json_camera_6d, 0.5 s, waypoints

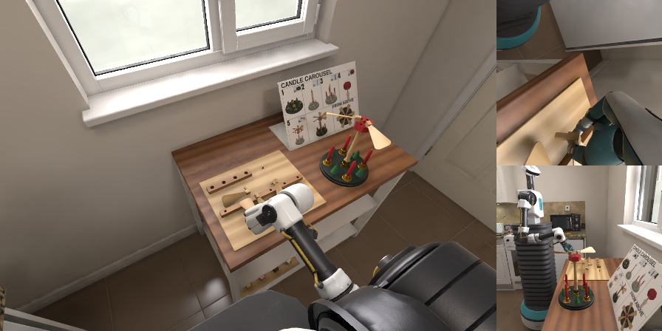R 35 172 783, -6 5 100, -78 62 -7, 1, tips 15 35 124, 17 57 125, 7 45 63, -10 42 57, -22 42 51. Base. Head -28 49. Camera 1560, 0 -66 -75
{"arm": {"position": [0.035, 0.172, 0.783], "rotation": [0.624, 0.781, -0.002, -0.779, 0.623, -0.074], "gripper": 0.001, "thumb": [0.015, 0.035, 0.124], "index": [0.017, 0.057, 0.125], "middle": [0.007, 0.045, 0.063], "ring": [-0.010, 0.042, 0.057], "little": [-0.022, 0.042, 0.051]}, "base": [0.000, 0.000, 0.000], "head": [-0.486, 0.850]}

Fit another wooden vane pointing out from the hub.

{"arm": {"position": [0.099, 0.062, 0.821], "rotation": [0.459, 0.888, 0.025, -0.874, 0.447, 0.191], "gripper": 0.000, "thumb": [0.016, 0.045, 0.121], "index": [0.018, 0.048, 0.122], "middle": [0.007, 0.045, 0.063], "ring": [-0.010, 0.042, 0.056], "little": [-0.022, 0.042, 0.051]}, "base": [0.000, 0.000, 0.000], "head": [-0.486, 0.850]}
